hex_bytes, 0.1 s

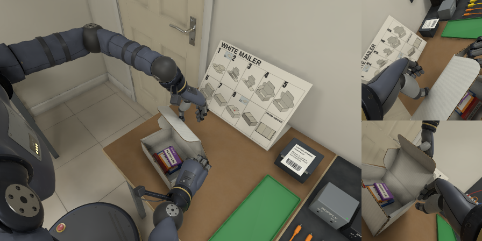R 45 653 371, 25 82 52, 35 -58 74, 9, tips 16 33 126, 21 52 120, 4 62 122, -12 67 122, -27 69 109. L 41 583 532, -10 99 -2, -98 -10 -18, 41, tips 15 -18 124, 21 -75 125, 4 -75 125, -13 -76 122, -27 -78 109. Base. Camera 1569, 1 75 67, 100 -1 0

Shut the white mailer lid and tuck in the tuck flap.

7917C77D57F68257D5C657F67AB80B80086582780082481C80080080080080080082386283B89E8027FF8C6800800800800800800800800800800800800800800800800800800
